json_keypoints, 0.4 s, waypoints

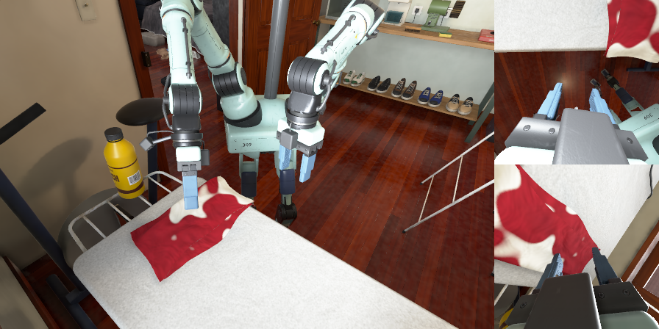R 469 -303 960, 53 -1 -85, 84 12 53, 59. L 429 -53 997, 8 0 -100, -84 -54 -6, 55. Camera 900 -243 1400, -77 12 -62, 13 99 3
{"right": {"points": [405.3, -301.5, 1061.6, 436.3, -308.0, 939.4, 502.3, -298.3, 980.9]}, "left": {"points": [419.7, -52.9, 1116.8, 397.6, -73.1, 994.8, 460.0, -32.4, 999.6]}}

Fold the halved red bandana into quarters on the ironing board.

{"right": {"points": [383.9, -228.3, 1063.1, 424.4, -239.2, 944.0, 485.4, -251.4, 991.8]}, "left": {"points": [482.0, 51.9, 1145.6, 446.9, 16.5, 1028.9, 519.2, 55.2, 1024.4]}}
